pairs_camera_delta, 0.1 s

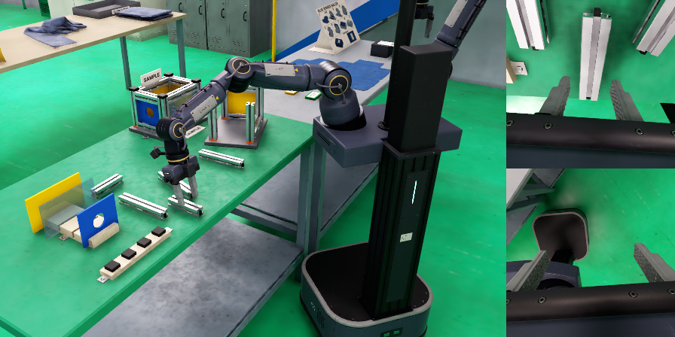R 662 -546 2080, 0 87 49, 95 -15 26, 110. L -200 89 1556, 17 91 37, 57 -40 72, 52. Base. Camera 888, 0 -87 -49

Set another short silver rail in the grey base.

R: position x=+0 y=+0 z=+0 rotation rx=+0.0 ry=+0.0 rz=+0.1 | L: position x=+1 y=+16 z=+9 rotation rx=+0.1 ry=+0.2 rz=-0.5 | base forward=+0 left=+0 turn_left=+0.0
